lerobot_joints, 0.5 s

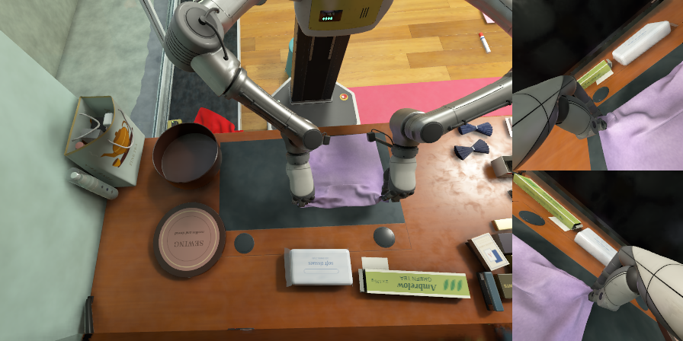R joints 99 51 -113 105 -142 49 -78, 673 -169 39, 19 0 -98, 98 5 19, 0, tips 17 40 134, 18 54 135, 7 49 68, -11 46 60. L joints 81 47 -86 102 -143 65 -93, 672 82 38, 19 0 -98, -98 5 -19, 0, tips 17 -42 134, 18 -56 136, 7 -49 68, -11 -47 60. Torso joints 607. Camera 882 -266 856, -36 -5 -93, 3 100 -7
{"right_j1.pos": 98.8, "right_j2.pos": 51.3, "right_j3.pos": -112.9, "right_j4.pos": 104.5, "right_j5.pos": -141.7, "right_j6.pos": 48.9, "right_j7.pos": -77.5, "right_grip.pos": 0, "right_thumb_x.pos": 16.9, "right_thumb_y.pos": 40.4, "right_thumb_z.pos": 134.3, "right_index_x.pos": 18.3, "right_index_y.pos": 54.2, "right_index_z.pos": 135.3, "right_middle_x.pos": 6.8, "right_middle_y.pos": 48.7, "right_middle_z.pos": 67.6, "right_ring_x.pos": -10.7, "right_ring_y.pos": 46.2, "right_ring_z.pos": 60.4, "left_j1.pos": 81.1, "left_j2.pos": 46.6, "left_j3.pos": -85.5, "left_j4.pos": 102.2, "left_j5.pos": -142.7, "left_j6.pos": 64.7, "left_j7.pos": -93.1, "left_grip.pos": 0, "left_thumb_x.pos": 17.1, "left_thumb_y.pos": -41.8, "left_thumb_z.pos": 134.3, "left_index_x.pos": 18.0, "left_index_y.pos": -55.9, "left_index_z.pos": 135.8, "left_middle_x.pos": 7.1, "left_middle_y.pos": -48.5, "left_middle_z.pos": 68.0, "left_ring_x.pos": -10.6, "left_ring_y.pos": -46.8, "left_ring_z.pos": 60.3, "t1.pos": 607.1}

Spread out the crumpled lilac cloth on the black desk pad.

{"right_j1.pos": 100.7, "right_j2.pos": 48.3, "right_j3.pos": -118.7, "right_j4.pos": 94.6, "right_j5.pos": -120.8, "right_j6.pos": 38.0, "right_j7.pos": -93.0, "right_grip.pos": 0, "right_thumb_x.pos": 15.9, "right_thumb_y.pos": 43.4, "right_thumb_z.pos": 131.3, "right_index_x.pos": 18.3, "right_index_y.pos": 57.2, "right_index_z.pos": 133.3, "right_middle_x.pos": 6.8, "right_middle_y.pos": 46.7, "right_middle_z.pos": 75.6, "right_ring_x.pos": -10.7, "right_ring_y.pos": 44.1, "right_ring_z.pos": 66.4, "left_j1.pos": 81.1, "left_j2.pos": 44.9, "left_j3.pos": -86.1, "left_j4.pos": 92.5, "left_j5.pos": -127.3, "left_j6.pos": 59.9, "left_j7.pos": -104.5, "left_grip.pos": 0, "left_thumb_x.pos": 16.1, "left_thumb_y.pos": -42.7, "left_thumb_z.pos": 131.3, "left_index_x.pos": 18.0, "left_index_y.pos": -57.8, "left_index_z.pos": 133.7, "left_middle_x.pos": 7.1, "left_middle_y.pos": -47.5, "left_middle_z.pos": 74.0, "left_ring_x.pos": -10.6, "left_ring_y.pos": -43.8, "left_ring_z.pos": 67.3, "t1.pos": 607.1}
